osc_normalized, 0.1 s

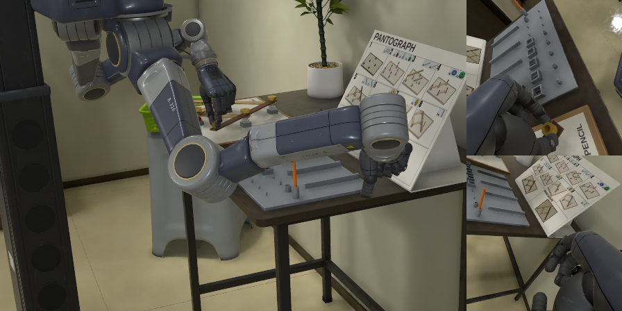R 359 -522 134, 6 30 -95, 70 67 26, 16, tips 18 25 107, 17 69 107, 6 43 74, -10 40 66, -22 39 60. L 399 201 66, 0 0 -100, -5 100 0, 4, tips 15 -34 124, 16 -60 125, 7 -45 63, -10 -43 56, -22 -42 51. Base. Camera -366 -1539 629, 40 86 -33, 90 -44 -6

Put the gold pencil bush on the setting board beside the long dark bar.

[0.000, 0.000, 0.000, 0.000, 0.000, 0.000, 0.66, 0.000, 0.000, 0.000, 0.000, 0.000, 0.000, 0.000, 0.000, 0.000, 0.000, 0.000, 0.000, 0.000, 0.000, 0.000, 0.006, 0.000, 0.001, 0.000, 0.000, 0.000, 1.00, 0.000, 0.000, 0.000, 0.000, 0.000, 0.000, 0.000, 0.000, 0.000, 0.000, 0.000, 0.000, 0.000, 0.000, 0.000, 0.000, 0.000, 0.000]
